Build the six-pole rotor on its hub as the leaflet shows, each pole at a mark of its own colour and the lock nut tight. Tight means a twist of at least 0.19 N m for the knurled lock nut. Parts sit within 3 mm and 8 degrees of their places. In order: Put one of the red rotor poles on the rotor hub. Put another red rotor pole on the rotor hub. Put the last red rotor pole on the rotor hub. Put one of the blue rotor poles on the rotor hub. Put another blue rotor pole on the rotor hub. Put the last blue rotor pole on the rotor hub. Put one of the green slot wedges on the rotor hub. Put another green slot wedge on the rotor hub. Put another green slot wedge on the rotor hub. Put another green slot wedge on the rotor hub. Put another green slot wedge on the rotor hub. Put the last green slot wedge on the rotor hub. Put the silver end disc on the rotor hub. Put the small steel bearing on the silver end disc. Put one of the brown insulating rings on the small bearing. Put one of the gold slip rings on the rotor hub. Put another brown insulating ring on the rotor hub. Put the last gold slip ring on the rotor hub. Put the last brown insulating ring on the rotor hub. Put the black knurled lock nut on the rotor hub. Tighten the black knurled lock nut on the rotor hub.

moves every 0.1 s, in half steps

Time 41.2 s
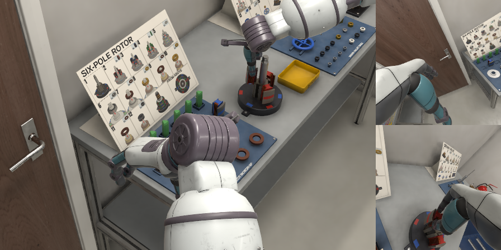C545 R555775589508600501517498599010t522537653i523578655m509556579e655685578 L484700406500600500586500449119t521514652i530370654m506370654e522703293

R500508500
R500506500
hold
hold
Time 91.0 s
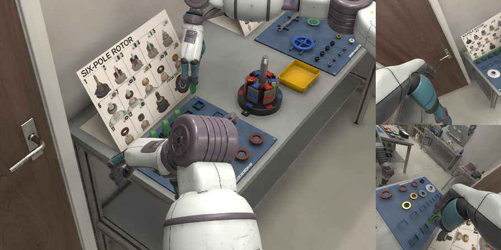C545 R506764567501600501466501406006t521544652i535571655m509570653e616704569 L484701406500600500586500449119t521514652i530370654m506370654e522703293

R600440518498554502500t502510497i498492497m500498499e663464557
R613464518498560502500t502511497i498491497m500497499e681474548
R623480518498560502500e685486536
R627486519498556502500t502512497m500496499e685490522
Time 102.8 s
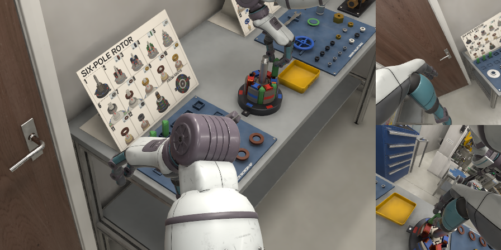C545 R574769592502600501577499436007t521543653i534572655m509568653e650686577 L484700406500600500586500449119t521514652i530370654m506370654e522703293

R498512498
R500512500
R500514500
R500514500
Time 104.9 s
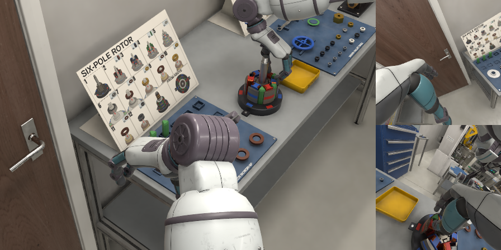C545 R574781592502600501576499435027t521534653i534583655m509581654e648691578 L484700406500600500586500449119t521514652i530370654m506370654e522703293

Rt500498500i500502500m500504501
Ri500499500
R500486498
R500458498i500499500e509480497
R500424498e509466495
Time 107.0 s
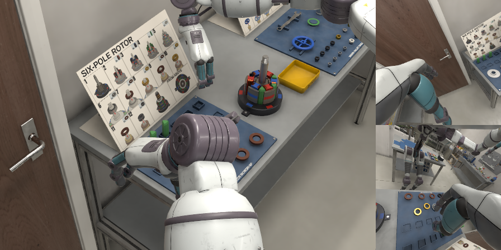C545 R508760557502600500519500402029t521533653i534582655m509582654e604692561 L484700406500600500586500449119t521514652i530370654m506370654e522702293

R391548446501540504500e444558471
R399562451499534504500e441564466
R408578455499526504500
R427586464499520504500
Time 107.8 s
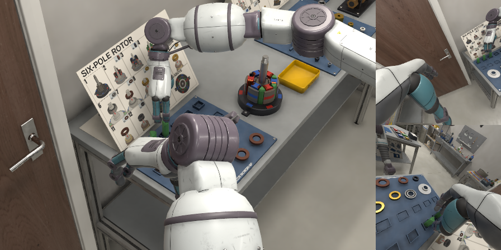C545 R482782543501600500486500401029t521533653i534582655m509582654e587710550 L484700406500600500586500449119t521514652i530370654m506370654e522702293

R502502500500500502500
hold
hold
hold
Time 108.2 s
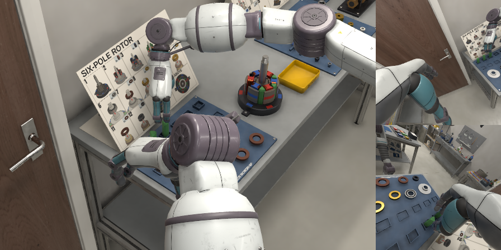C545 R482782543500600500486500401029t521533653i534582655m509582654e588711551 L484700406500600500586500449119t521514652i530370654m506370654e522702293

R500526502500504500500e500508500
R500550502500506500500t500501500i500498500m500498500e502520500
R500556500500506500500t500505500i500495500m500495500e500528502
R500538500i500495500e500522502
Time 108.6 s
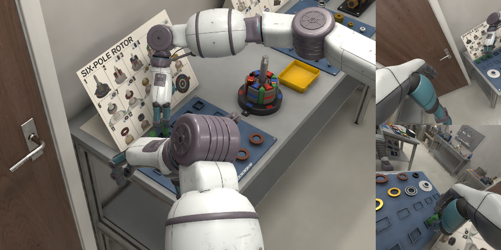C545 R482790543500600500483500401025t521535653i534580655m509580654e588714551 L484700406500600500586500449119t521514652i530370654m506370654e522702293

R500518502t500504500i500495500m500495500e500508500
R500510500t500504500i500495500m500495500
Rt500504500i500495500m500495500
Rt500504500i500494500m500495500
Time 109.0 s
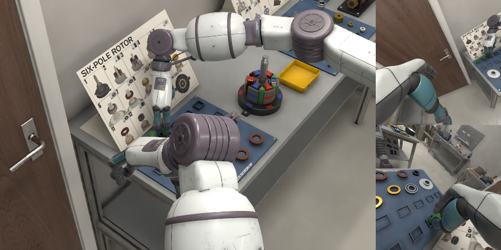C545 R482793543500600500483500401014t521540653i534574655m509574655e588715551 L484700406500600500586500449119t521514652i530370654m506370654e522702293

Rt500501500i500499500m500499500
Rt501504499i499498499m500499499
Rt501507497i499497498m500499498
Rt501507498i499496498
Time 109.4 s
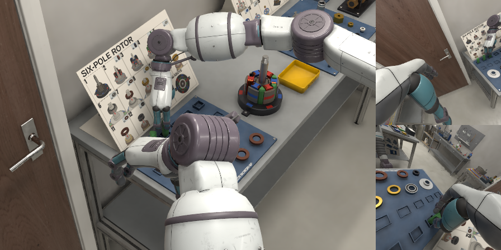C545 R482793543500600500483500401010t521542653i534574655m509571653e588715551 L484700406500600500586500449119t521514652i530370654m506370654e522702293

Rt501507498i499493498m500497499
R500496500
R500488498
R500468498t502508498i499493498
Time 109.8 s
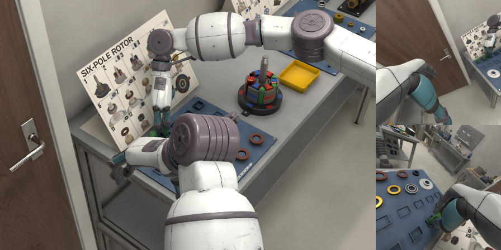C545 R482792543500600500483500401008t521543652i534573655m509569653e588715551 L484700406500600500586500449119t521514652i530370654m506370654e522702293

R500444498
R500414500500504500500e514452510
R502388500500512500500e525434518
R519382509500528500500e558422540
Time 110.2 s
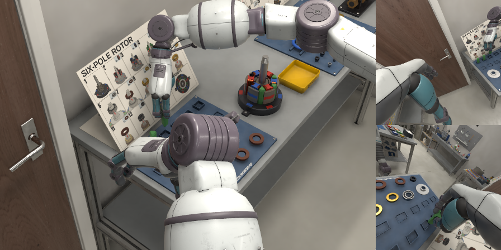C545 R482777543500600500480500402008t521543652i534573655m509569653e591706553 L484700406500600500586500449119t521514652i530370654m506370654e522702293

R547392524500546500500e603422565
R567420537498560500500t502508498i498493498m500498500e631432576
R572450540498566502500t502509497i498492497m500497499e636446571
R567476537498568502500t502511497e630454558
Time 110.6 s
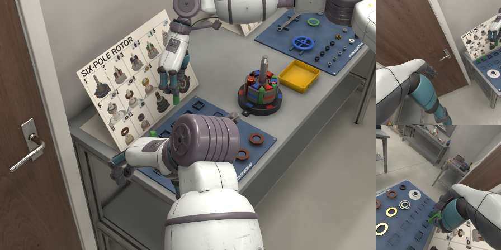C545 R492760549500600501446501416007t521544652i534572655m509569653e613692566 L484700406500600500586500449119t521514652i530370654m506370654e522703293

R561484536498572502500i498491497m500497498e625450543
R567486539498574502500e627440531
R584494544498574500500e626440523
R597494550500574500500e632436513
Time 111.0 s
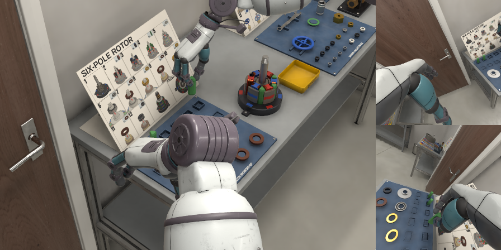C545 R506758557501600500412501453006t521544652i534572655m509569653e637681573 L484701406500600500586500449119t521514652i530370654m506370654e522703293

R600486555500572502500e624424500
R600494555500570502500
R595494552500568500500e603448490
R591494549500566498500e599488500
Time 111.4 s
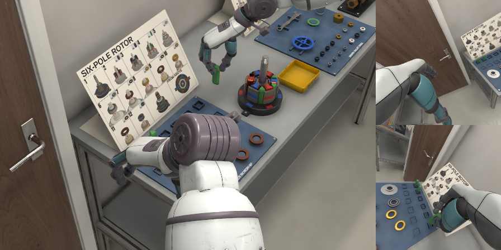C545 R526756568499600499400499500006t521544652i534572655m509569652e661668573 L484700406500600500586500449119t521514652i530370654m506370654e522702293

R589496551500566498500e600528510
R589500553502570498500e595556515
R576504545502572498500e572566516
R561510536502568498500e544570515
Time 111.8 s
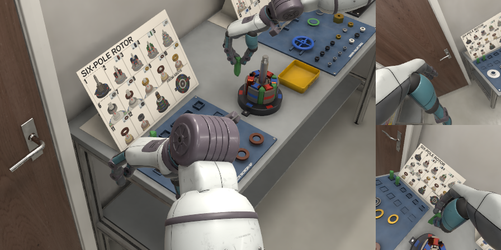C545 R543755577499600499411499545006t522544652i534572655m509569652e679677576 L484700406500600500586500449119t521514652i530370654m506370654e522702293

R552530531501544496500e538576514
R552548529501520496500e545582511
R543560523e537574508
R528554517t502507498i499494498m500498500e526550504
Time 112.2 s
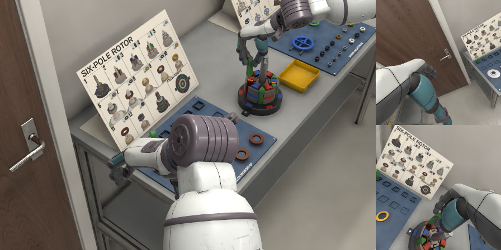C545 R552763583500600499422500562006t522544652i534572655m509569652e688692578 L484700406500600500586500449119t521514652i530370654m506370654e522702293

R511536508e508530503
R502516502e500512502
R496498499502500500500t501508498i498493498 Le500500500
Rt501507498i498494498e500500500
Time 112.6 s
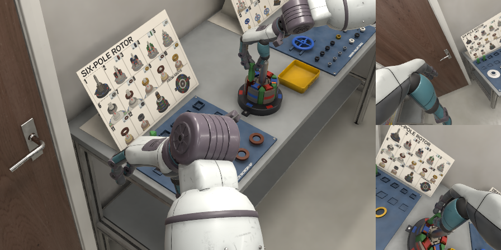C545 R553767584500600500422500562007t522543653i534572655m509568653e689696579 L484700406500600500586500449119t521514652i530370654m506370654e523702293

hold
R500494502
hold
hold
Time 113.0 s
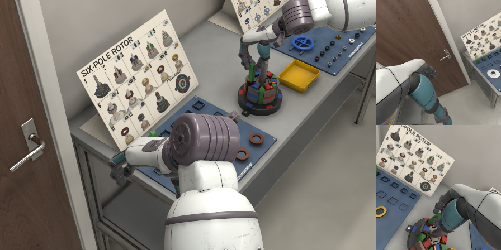C545 R554768584500600500422500562007t522543653i534572655m509568653e689696579 L484700406500600500586500449119t521514652i530370654m506370654e522703293

hold
R500504500500498502500
R500510500500494502500
R502514500502494502500
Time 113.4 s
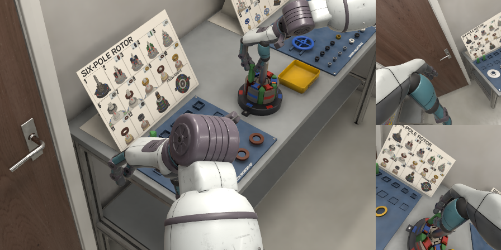C545 R554769584499600500420499560007t522543653i534572655m509568653e690697579 L484700406500600500586500449119t521514652i530370654m506370654e522703293

R502512500
R502512500
R500510500500500502500
R500512500
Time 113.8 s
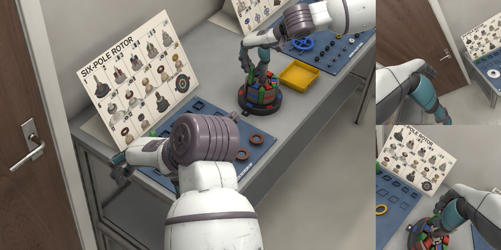C545 R554771584498600501420498560007t522543653i534572655m509568653e690698579 L484700406500600500586500449119t521514652i530370654m506370654e522703293

R500512500
R502512500
hold
hold
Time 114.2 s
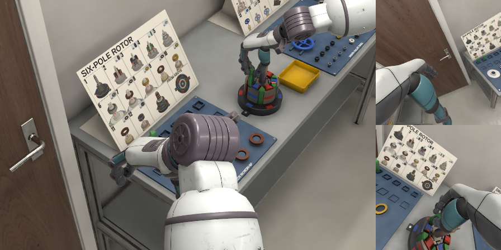C545 R554773584498600501420498560007t522543653i534572655m509568653e690699579 L484700406500600500586500449119t521514652i530370654m506370654e522703293

hold
R500518498
R500536498t500505499i499495499e494500501
R500542498t500502500i500498500m500499500
R500530500t500499500i500501500m500501500
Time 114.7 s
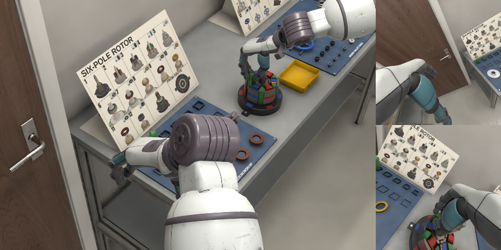C545 R554778583498600501420498560008t522542653i534573655m509568653e689699579 L484700406500600500586500449119t521514652i530370654m506370654e522703293

R500520500
R498512500m500502500
Rt500499500i500501500
Rt500497499i500503499m500504500
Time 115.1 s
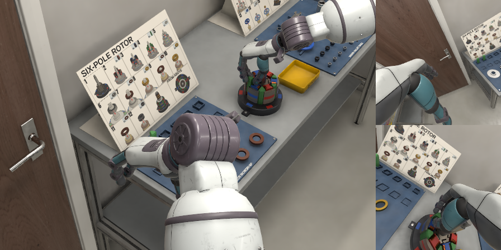C545 R554781583498600501420498560010t522542653i534575655m509569653e688700579 L484700406500600500586500449119t521514652i530370654m506370654e522703293

Rt500493500i499508499m500511501
Rt500492500i499510499m500515501
Rt500495501i500506500m500509501
Ri500501501
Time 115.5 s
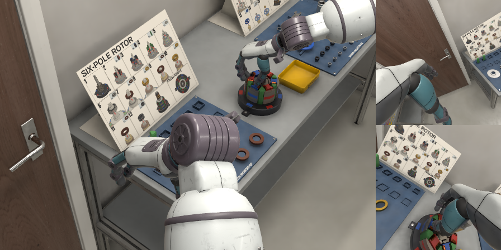C545 R554781583498600501420498560029t522534653i533584654m509583654e688700579 L484700406500600500586500449119t521514652i530370654m506370654e522703293

Rm500499500
hold
hold
R500472502t499500500
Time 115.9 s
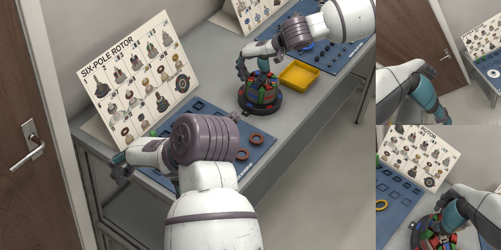C545 R554781583498600501420498560029t522533653i533583655m509582654e688700579 L484700406500600500586500449119t521514652i530370654m506370654e522703293

R500438502500498500500
R492400497500484500500e513476494
R482388487500468498500e505466495
R459402475500452498500
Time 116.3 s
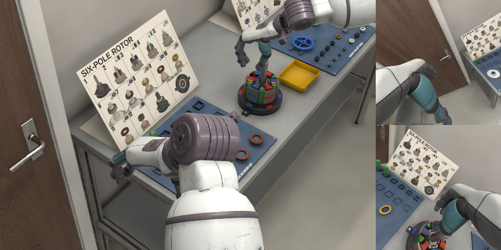C545 R552762582498600501412498548029t521533653i533583655m509582654e691696578 L484700406500600500586500449119t521514652i530370654m506370654e522702293

R437440461500442498500
R411478449500434498500
R394504440500432500500e399476508
R385518433498432500500e377484506
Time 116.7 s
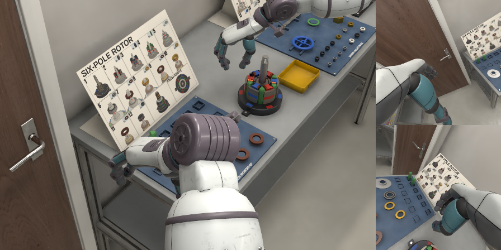C545 R534758572499600501400499505029t521533653i533583655m509582654e677690579 L484700406500600500586500449119t521514652i530370654m506370654e522703293

R382518426500434500500e366498502
R381516422500434500500e361512497
R385524422500434500500e358524491
R386524427498430500500e353538482
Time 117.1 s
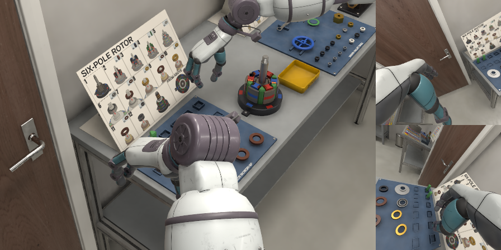C545 R512761556500600501408500460029t521533653i533583655m509582654e650691578 L484700406500600500586500449119t521514652i530370654m506370654e522703293

R390524429498426500500e346552473
R399526435498424500500e346560463
R408524442500422502500e348556451
R415526448500426502500e352546437
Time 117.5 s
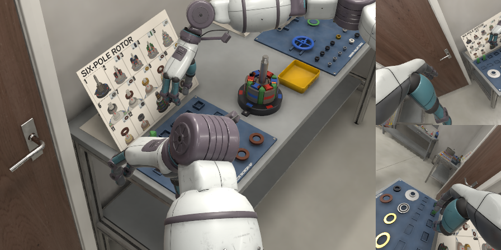C545 R492766544499600500441499419029t521533653i533583655m509582654e619702571 L484700406500600500586500449119t521514652i530370654m506370654e522703293

R419530448500432500500e352540423
R414546443502444498500e355542409
R414566443502456498500e362548400
R432574456502464498500e389548409
